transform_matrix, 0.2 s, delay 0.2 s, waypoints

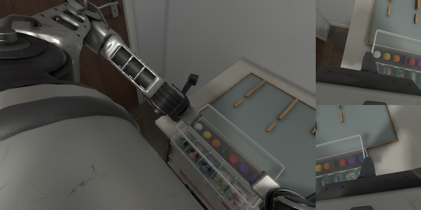R 356 -90 890, 57 -6 -82, -6 -100 3, 0. L 370 217 891, 57 0 -82, -3 -100 -2, 0. Base. Head 50 53. Camera 86 57 1337, 39 46 -80, 77 -64 0
right matrix: 0.821 -0.058 0.568 0.356 -0.032 -0.998 -0.057 -0.090 0.570 0.029 -0.821 0.890; gripper: 0.000
left matrix: 0.820 -0.030 0.571 0.370 -0.037 -0.999 0.001 0.217 0.571 -0.022 -0.821 0.891; gripper: 0.000
base: 0.000 0.000 0.000
head: 0.873 0.921

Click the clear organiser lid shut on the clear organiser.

right matrix: 0.821 -0.043 0.570 0.358 -0.033 -0.999 -0.027 -0.082 0.570 0.003 -0.821 0.891
left matrix: 0.820 -0.050 0.571 0.369 -0.038 -0.999 -0.033 0.208 0.572 0.005 -0.820 0.892
base: -0.028 0.000 0.000
